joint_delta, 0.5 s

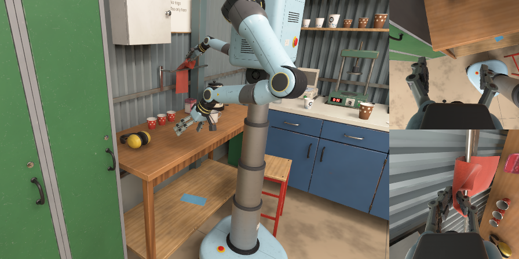R joints 47 21 53 29 -49 73, 768 -440 1229, 81 1 -58, -58 0 -81, 7. L joints -52 16 131 0 -45 0, 208 291 1010, 56 2 -83, -22 -96 -18, 104. Torso joints 720. Camera -463 1165 1449, 54 -76 -36, -81 -59 2

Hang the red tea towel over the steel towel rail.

R463489448484522494498 L500500500500500500500
